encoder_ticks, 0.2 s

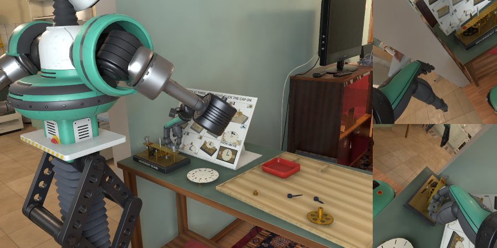R joints 48 28 -70 90 78 -59 -45, 405 23 918, 1 -1 -100, -5 100 -1, 16, tips 15 32 124, 24 64 126, 6 62 125, -9 40 59, -21 40 53. L joints -57 20 37 139 45 -54 -8, 229 382 941, 0 1 -100, -100 0 0, 96, tips 15 12 123, 21 -106 124, 4 -106 125, -13 -107 122, -28 -104 102. Torso joints 396. Base. Camera -470 -890 1390, 69 66 -29, 68 -73 -5
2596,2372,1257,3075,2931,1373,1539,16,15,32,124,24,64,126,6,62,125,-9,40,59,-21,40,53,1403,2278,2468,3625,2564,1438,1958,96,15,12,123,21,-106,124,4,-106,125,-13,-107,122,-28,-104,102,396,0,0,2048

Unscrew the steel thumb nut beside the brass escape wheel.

2655,2278,1245,2913,3078,1199,1182,1,16,45,119,22,55,123,6,54,122,-10,41,57,-21,40,52,1401,2277,2468,3626,2564,1438,1957,96,15,12,123,21,-106,124,4,-106,125,-13,-107,122,-28,-104,102,396,0,0,2048
